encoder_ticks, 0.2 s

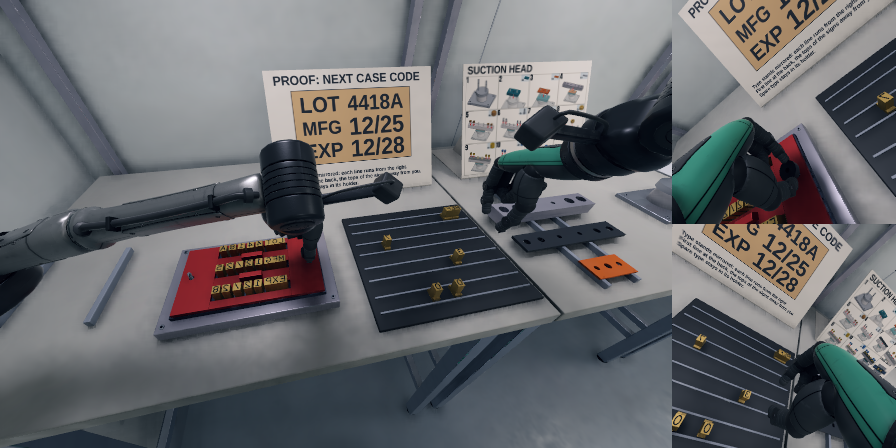R joints 76 81 -46 131 72 -82 48, 466 -273 127, 0 0 -100, 100 0 0, 16, tips 15 25 124, 15 68 126, 7 44 74, -10 40 66, -21 39 60. L joints 90 31 -76 122 47 -104 89, 471 26 57, 0 0 -100, -99 -16 0, 10, tips 14 -30 124, 15 -64 125, 7 -45 62, -10 -43 56, -22 -42 50. Torso joints 180. Base. Camera 180 -5 373, 74 -4 -67, -5 -100 1
2912,2973,1528,3537,2868,1121,2589,16,15,25,124,15,68,126,7,44,74,-10,40,66,-21,39,60,3073,2397,1182,3430,2587,859,3066,10,14,-30,124,15,-64,125,7,-45,62,-10,-43,56,-22,-42,50,180,0,0,2048

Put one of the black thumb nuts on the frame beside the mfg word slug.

2912,2973,1528,3537,2869,1121,2589,15,15,25,124,16,68,126,6,43,74,-10,40,66,-22,39,59,3070,2401,1180,3433,2584,863,3066,0,15,-46,119,18,-48,120,7,-45,62,-10,-43,56,-22,-42,50,180,0,0,2048
